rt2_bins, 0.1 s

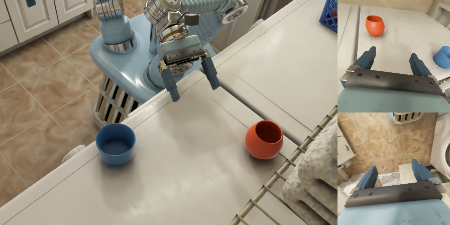R 424 -202 905, 0 0 -100, 0 100 0, 94. L 387 533 1042, 32 87 -37, 94 -35 -1, 94. Camera 839 819 1645, -47 -37 -80, -70 71 9

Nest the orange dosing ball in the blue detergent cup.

0 128 128 128 128 128 128 0 124 141 127 129 127 128 1
